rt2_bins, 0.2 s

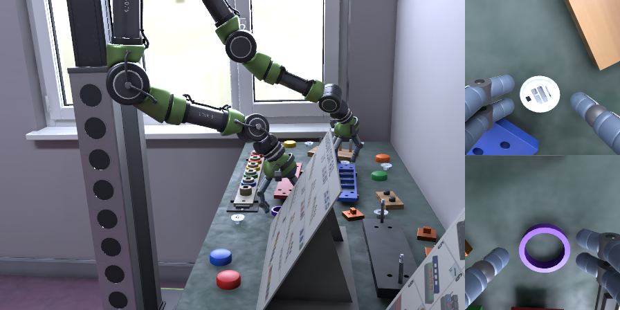R 393 -119 24, 0 0 -100, -100 -8 0, 60, tips 0 -39 145, 12 38 147, -12 38 146. L 603 291 27, -3 -1 -100, 87 50 -3, 50, tips 0 34 145, 12 -33 146, -12 -33 147. Base. Camera 457 -1359 557, -15 94 -29, 99 14 -5

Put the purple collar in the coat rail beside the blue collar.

0 128 128 126 128 128 128 133 128 128 128 128 128 128 128 128 128 127 128 126 128 128 128 153 128 131 129 128 127 129 128 126 128 128 128 128
